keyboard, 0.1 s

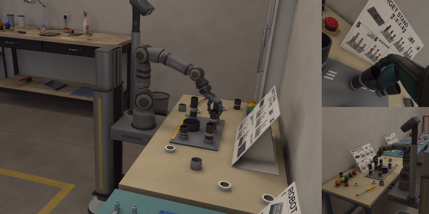R 299 587 1483, 3 100 1, 81 -2 -59, 33, tips 14 16 104, 18 62 105, 4 61 105. Base. Camera 701, 2 36 93, 100 -5 0

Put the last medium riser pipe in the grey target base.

> f6 x15 thumb -1 0 0 middle 0 0 1
